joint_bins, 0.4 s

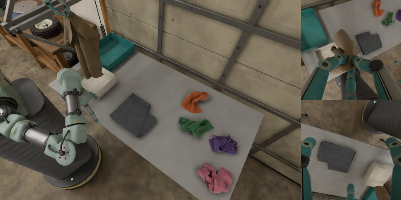R joints 95 68 -65 127 -129 147 94, 344 -334 1217, 0 0 -100, 0 100 0, 142, tips 0 -82 147, 71 41 147, -71 41 147. L joints 133 23 -91 73 -101 107 -48, 547 71 1479, 41 -26 -87, 26 -88 39, 4, tips 0 7 147, 9 -7 148, -9 -5 148. Torso joints 487. Base. Camera 296 -882 1959, 36 42 -83, 75 -66 0

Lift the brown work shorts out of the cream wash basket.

128 128 128 128 128 128 128 255 128 128 128 128 128 128 128 128 128 128 128 128 128 128 128 128 90 128 128 128 128 128 128 128 128 128 128 128 128 128
